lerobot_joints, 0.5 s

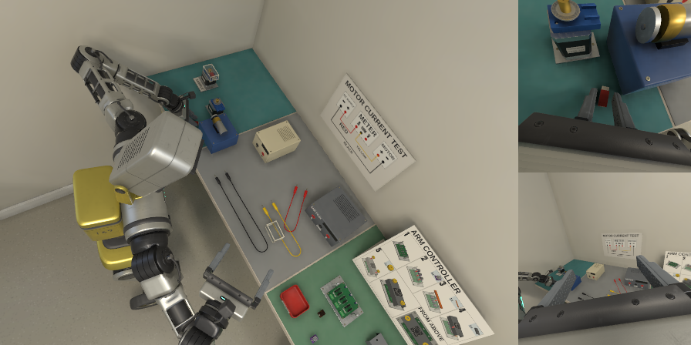R joints 35 61 54 127 -63 90 7, 262 -307 1364, 74 67 -7, 68 -73 11, 110. L joints 80 113 -115 126 -117 22 12, 316 425 890, 60 -12 -79, -20 -98 0, 28. Torso joints 442. Base. Camera 71 -427 2164, 32 37 -87, 93 -29 22
{"right_j1.pos": 34.7, "right_j2.pos": 60.6, "right_j3.pos": 54.3, "right_j4.pos": 127.3, "right_j5.pos": -63.4, "right_j6.pos": 90.2, "right_j7.pos": 7.0, "right_grip.pos": 100, "left_j1.pos": 79.6, "left_j2.pos": 113.1, "left_j3.pos": -115.2, "left_j4.pos": 125.8, "left_j5.pos": -117.3, "left_j6.pos": 22.4, "left_j7.pos": 12.0, "left_grip.pos": 26, "t1.pos": 442.4, "forward.pos": 0.0, "left.pos": 0.0, "turn_left.pos": 0.0}

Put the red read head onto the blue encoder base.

{"right_j1.pos": 34.7, "right_j2.pos": 60.6, "right_j3.pos": 54.3, "right_j4.pos": 127.3, "right_j5.pos": -63.4, "right_j6.pos": 90.3, "right_j7.pos": 7.0, "right_grip.pos": 100, "left_j1.pos": 80.8, "left_j2.pos": 111.4, "left_j3.pos": -117.3, "left_j4.pos": 124.6, "left_j5.pos": -120.1, "left_j6.pos": 21.7, "left_j7.pos": 14.7, "left_grip.pos": 26, "t1.pos": 442.5, "forward.pos": 0.1, "left.pos": 0.0, "turn_left.pos": 0.0}
